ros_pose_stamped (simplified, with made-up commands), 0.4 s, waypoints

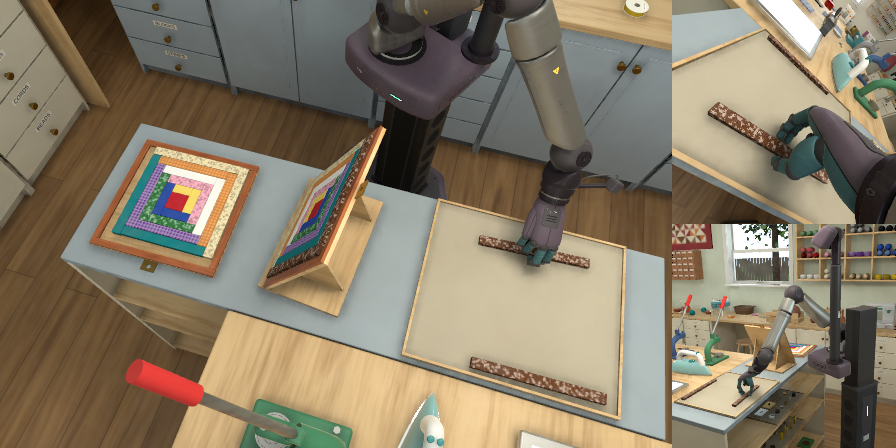R 187 539 906, 0 0 -100, 86 50 0, 28, tips 15 25 124, 24 68 125, 6 69 125, -10 40 66, -21 39 59. Base. Camera 819 525 1894, -33 -31 -89, -70 72 1
pose: {position: {x: 0.1872, y: 0.5392, z: 0.9060}, orientation: {x: -0.499, y: -0.867, z: 0.002, w: 0.000}}
gripper: {position: 0.0279}
thumb: {thumb_x: 0.0152, thumb_y: 0.0255, thumb_z: 0.1245}
index: {index_x: 0.0239, index_y: 0.0682, index_z: 0.1254}
middle: {middle_x: 0.0064, middle_y: 0.0685, middle_z: 0.1248}
ring: {ring_x: -0.0097, ring_y: 0.0404, ring_z: 0.0655}
little: {little_x: -0.0211, little_y: 0.0390, little_z: 0.0593}
base: {forward: 0.0000, left: 0.0000, turn_left: 0.000}

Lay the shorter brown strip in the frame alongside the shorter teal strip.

pose: {position: {x: 0.1872, y: 0.5391, z: 0.9060}, orientation: {x: -0.499, y: -0.867, z: 0.002, w: 0.000}}
gripper: {position: 0.0039}
thumb: {thumb_x: 0.0153, thumb_y: 0.0311, thumb_z: 0.1245}
index: {index_x: 0.0239, index_y: 0.0607, index_z: 0.1255}
middle: {middle_x: 0.0064, middle_y: 0.0613, middle_z: 0.1254}
ring: {ring_x: -0.0098, ring_y: 0.0405, ring_z: 0.0652}
little: {little_x: -0.0208, little_y: 0.0390, little_z: 0.0592}
base: {forward: 0.0000, left: 0.0002, turn_left: 0.000}
